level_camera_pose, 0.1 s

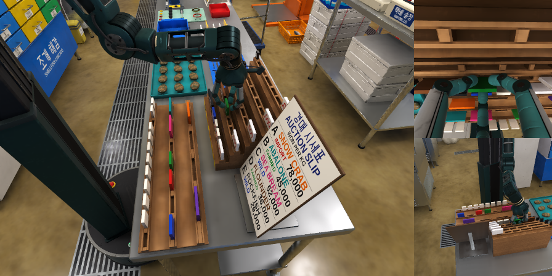R 60 489 587, -4 100 -5, -39 -6 -92, 22, tips 0 -19 152, 17 10 152, -16 9 153. Base. Camera 1411, -2 75 66, 100 3 0
R515622397496600495461494408022t500500500i500500500m500500500 B500500500

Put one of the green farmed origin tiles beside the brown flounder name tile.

R515617397496600495461494408024t500499500i500500501
